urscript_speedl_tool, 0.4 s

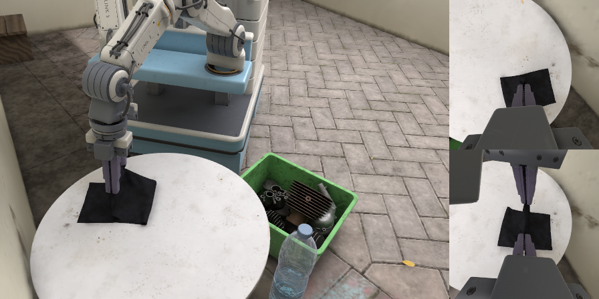R -231 545 626, 4 83 -56, -100 1 -6, 3. L -224 540 530, -9 99 -12, -99 -8 11, 3. Camera 960, 3 62 78, 100 -4 0

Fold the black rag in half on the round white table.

speedl(in_tool([0.043, -0.134, -0.052, 0.10, 0.04, -0.03]), a=5) # right
rq_move(253) # right
speedl(in_tool([-0.010, -0.132, -0.087, -0.01, 0.00, 0.02]), a=5) # left
rq_move(252) # left
